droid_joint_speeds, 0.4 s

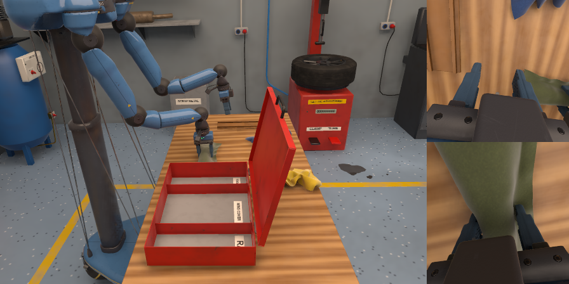R joints -32 15 70 -2 -82 -59, 466 20 16, 6 0 -100, 100 2 6, 53. L joints 5 19 91 1 -100 -8, 578 258 163, 17 -1 -99, -5 -100 0, 50. Torso joints 832. Base. Camera 638 -1436 834, -8 89 -45, 100 7 -4

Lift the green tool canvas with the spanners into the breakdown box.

[0.00, 0.00, -0.01, 0.00, 0.01, 0.00, 0.50, 0.00, 0.00, 0.00, 0.00, 0.00, 0.00, 0.47, 0.000, 0.000, 0.000, 0.000]
